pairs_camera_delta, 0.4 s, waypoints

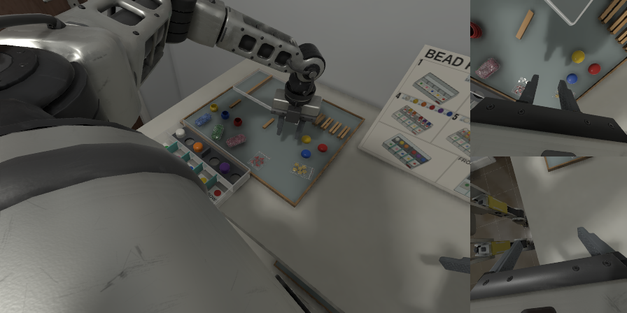R 309 210 341, -35 24 90, 71 -56 42, 110. L 151 -69 637, 0 61 79, 95 24 -19, 39. Base. Head 50 53. Camera 1341, 0 -61 -80

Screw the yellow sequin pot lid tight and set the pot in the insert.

R: position x=+0 y=+0 z=+0 | L: position x=+53 y=-17 z=+19 rotation rx=-0.1 ry=-21.0 rz=-27.9 | base forward=+0 left=+0 turn_left=+0.0
